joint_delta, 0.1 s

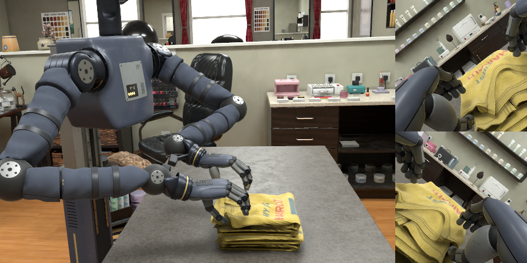R joints 5 54 -34 116 18 -19 31, 498 -180 99, 43 29 -86, 74 43 51, 40, tips 15 19 124, 21 74 126, 4 75 125, -12 75 121, -28 77 109. L joints 59 10 -109 109 -11 -107 110, 460 -33 104, 52 2 -86, -85 -10 -51, 40, tips 15 -19 124, 21 -74 125, 4 -74 125, -12 -75 122, -28 -77 109. Torso joints 755. Base. Camera 834 -1110 543, -40 89 -23, 91 41 -4

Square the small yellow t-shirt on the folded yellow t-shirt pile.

R511498493493505500497499t500500500i500500500m500500500r500500500l500500500 L502503502498501506499501t500500500i500500500m500500500r500501500l500500500 B500500500
